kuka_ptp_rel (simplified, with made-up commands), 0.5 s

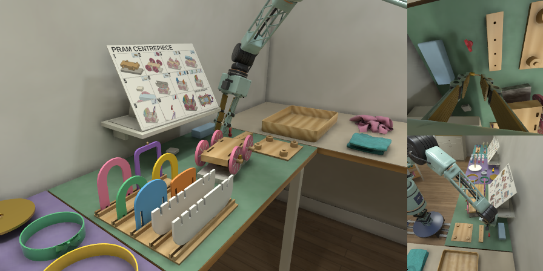R joints 23 63 71 26 51 65, 959 -270 70, 11 32 -94, -96 27 -2, 35. Torso joints 192. Base. Camera 302 731 462, 57 -75 -34, -80 -61 0

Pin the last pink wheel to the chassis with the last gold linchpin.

PTP_REL {A1 -0.21, A2 -6.51, A3 8.83, A4 -3.24, A5 2.82, A6 -15.43}
GRIP(25.8)
